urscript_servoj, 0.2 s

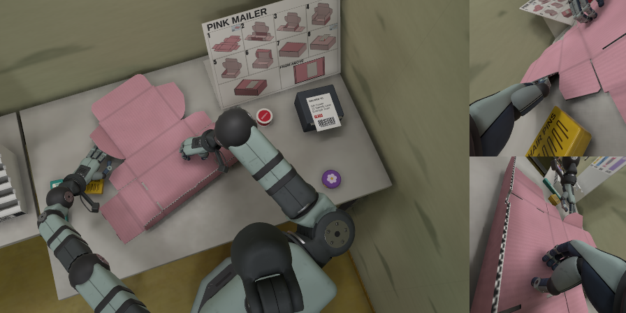R joints 117 -6 -19 105 -45 15 -45, 495 -158 815, 0 0 -100, 71 70 0, 33, tips 13 16 104, 18 62 105, 3 62 105, -10 63 102. L joints 81 7 6 26 -47 -24 -37, 659 89 799, 12 -22 -97, -48 84 -25, 31, tips 43 -73 64, 21 -111 92, 2 -123 92, -15 -119 85. Torso joints 714. Base. Camera 75 55 2143, 24 -22 -95, -66 -75 0
servoj([2.0342, -0.1011, -0.3278, 1.8341, -0.7876, 0.2611, -0.7778]) # right
rq_move(149) # right
set_thumb([0.013, 0.016, 0.104]) # right
set_index([0.018, 0.062, 0.105]) # right
set_middle([0.003, 0.062, 0.105]) # right
set_ring([-0.010, 0.063, 0.102]) # right
servoj([1.4137, 0.1205, 0.1077, 0.4468, -0.8184, -0.4114, -0.6436]) # left
rq_move(155) # left
set_thumb([0.043, -0.073, 0.064]) # left
set_index([0.021, -0.111, 0.092]) # left
set_middle([0.002, -0.123, 0.092]) # left
set_ring([-0.015, -0.119, 0.085]) # left
set_torso([0.714])
set_base([0.000, 0.000, 0.0000])

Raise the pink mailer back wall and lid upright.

servoj([2.0064, -0.1103, -0.3256, 1.8197, -0.7645, 0.2486, -0.7664]) # right
rq_move(143) # right
set_thumb([0.013, 0.016, 0.105]) # right
set_index([0.019, 0.065, 0.106]) # right
set_middle([0.003, 0.063, 0.106]) # right
set_ring([-0.010, 0.062, 0.102]) # right
servoj([1.3419, 0.1443, 0.3191, 0.3079, -0.7915, -0.6138, -0.7474]) # left
rq_move(149) # left
set_index([0.021, -0.112, 0.090]) # left
set_middle([0.003, -0.126, 0.088]) # left
set_torso([0.713])
set_base([0.000, 0.000, -0.0001])
